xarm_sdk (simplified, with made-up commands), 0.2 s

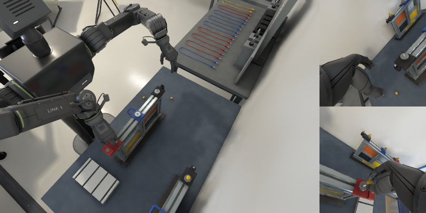R 405 -75 310, -1 0 -100, 96 -27 -1, 8, tips 13 28 105, 20 49 106, 5 49 106, -8 34 51, -18 34 46. L 396 356 342, 0 0 -100, -98 18 0, 62, tips 13 -2 104, 20 -76 105, 5 -77 105, -8 -33 56, -18 -33 50. Base. Camera 684 -175 965, -27 44 -86, 83 55 2
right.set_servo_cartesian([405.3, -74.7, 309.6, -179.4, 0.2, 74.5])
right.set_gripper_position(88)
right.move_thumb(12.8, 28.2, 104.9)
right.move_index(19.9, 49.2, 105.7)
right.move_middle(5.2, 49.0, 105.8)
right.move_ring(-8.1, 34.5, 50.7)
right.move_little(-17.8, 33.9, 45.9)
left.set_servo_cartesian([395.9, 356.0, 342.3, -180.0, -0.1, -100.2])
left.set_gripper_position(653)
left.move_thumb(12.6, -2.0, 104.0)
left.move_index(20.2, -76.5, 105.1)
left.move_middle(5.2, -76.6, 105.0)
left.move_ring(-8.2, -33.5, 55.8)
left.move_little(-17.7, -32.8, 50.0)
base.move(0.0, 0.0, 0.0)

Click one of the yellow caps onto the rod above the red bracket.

right.set_servo_cartesian([405.7, -75.4, 301.2, -177.9, -1.1, 74.4])
right.set_gripper_position(0)
right.move_thumb(13.5, 35.5, 102.9)
right.move_index(19.1, 46.2, 104.8)
right.move_middle(5.1, 45.7, 104.5)
right.move_ring(-8.3, 33.8, 51.3)
right.move_little(-17.5, 33.9, 45.8)
left.set_servo_cartesian([395.8, 355.8, 342.4, -180.0, 0.0, -100.2])
left.move_thumb(12.5, -2.2, 104.0)
left.move_middle(5.2, -76.7, 105.0)
left.move_ring(-8.3, -33.4, 55.8)
left.move_little(-17.5, -32.8, 49.9)
base.move(-0.2, -0.2, 0.0)
